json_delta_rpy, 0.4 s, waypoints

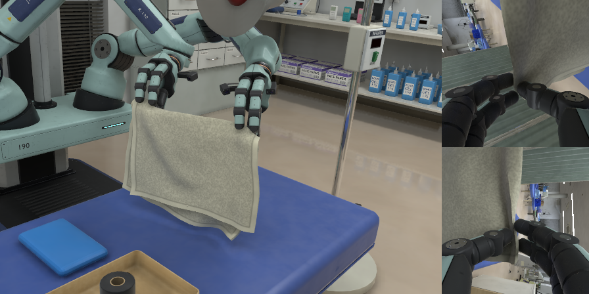R 613 -78 281, 53 -81 -25, 6 -26 96, 1, tips 0 -14 175, 15 7 179, -15 12 177. L 863 -24 279, 50 -79 -36, -8 37 -92, 0, tips 0 14 175, 15 -9 176, -15 -6 178. Camera 1395 -731 569, -60 71 -36, 74 66 7

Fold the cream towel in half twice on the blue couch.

{"right": {"position": {"x": -28.1, "y": 24.9, "z": -44.3}, "rotation": {"roll": 6.0, "pitch": 1.4, "yaw": -0.3}, "grip": 0.00, "thumb": {"thumb_x": 0.0, "thumb_y": 22.9, "thumb_z": -11.8}, "index": {"index_x": 0.0, "index_y": -23.9, "index_z": -12.6}, "middle": {"middle_x": 0.0, "middle_y": -17.8, "middle_z": -8.4}}, "left": {"position": {"x": -26.3, "y": 24.9, "z": -44.4}, "rotation": {"roll": 3.9, "pitch": 0.7, "yaw": 0.1}, "thumb": {"thumb_x": 0.0, "thumb_y": -22.6, "thumb_z": -11.9}, "index": {"index_x": 0.0, "index_y": 14.0, "index_z": -6.6}, "middle": {"middle_x": 0.0, "middle_y": 22.3, "middle_z": -12.1}}}
